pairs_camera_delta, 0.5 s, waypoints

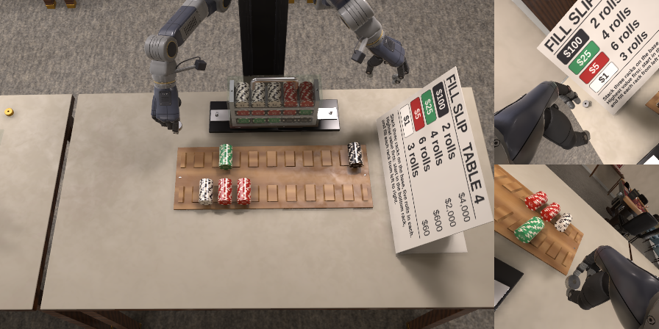R -205 -116 1420, 3 43 90, 0 90 -43, 13, tips 15 26 124, 15 65 125, 7 45 63, -10 43 56, -22 42 51. L 380 -247 1358, 3 43 90, -97 -21 13, 52, tips 15 -13 124, 23 -81 125, 6 -79 125, -10 -40 66, -21 -39 59. Base. Camera 1303, -3 -43 -90

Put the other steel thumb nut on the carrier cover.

R: position x=+0 y=+0 z=+0 grip=-13 thumb thumb_x=+1 thumb_y=+14 thumb_z=-4 index index_x=+2 index_y=-13 index_z=-4 middle middle_x=+0 middle_y=+0 middle_z=+0 ring ring_x=+0 ring_y=-1 ring_z=+0 little little_x=+1 little_y=-1 little_z=+0 | L: position x=+0 y=+0 z=+0 grip=+19 thumb thumb_x=+0 thumb_y=+26 thumb_z=-2 index index_x=-8 index_y=-24 index_z=-2 middle middle_x=+0 middle_y=+36 middle_z=-50 ring ring_x=+0 ring_y=+0 ring_z=+0 little little_x=+0 little_y=+0 little_z=-1 | base forward=+0 left=+0 turn_left=+0.0
